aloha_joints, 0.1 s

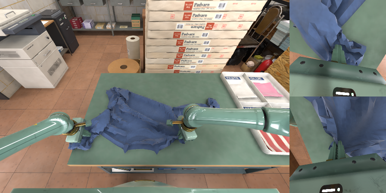R joints 63 44 -101 106 81 -77 -8, 355 -187 857, -1 5 -100, 98 17 0, 4. L joints 21 59 -52 103 72 -66 -35, 371 312 837, 17 -18 -97, -98 0 -17, 0. Torso joints 437. Base. Head 0 50. Camera 113 0 1470, 64 0 -77, 0 -100 0
[0.375, 1.029, -0.915, 1.795, 1.262, -1.153, -0.614, 0.00, 1.098, 0.761, -1.757, 1.855, 1.417, -1.344, -0.135, 0.03, 0.437, 0.000, 0.000, 0.000, 0.001, 0.872]

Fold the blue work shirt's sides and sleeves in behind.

[0.374, 1.028, -0.917, 1.793, 1.260, -1.154, -0.613, 0.00, 1.099, 0.760, -1.757, 1.855, 1.419, -1.346, -0.132, 0.02, 0.437, 0.000, 0.000, 0.000, 0.003, 0.870]
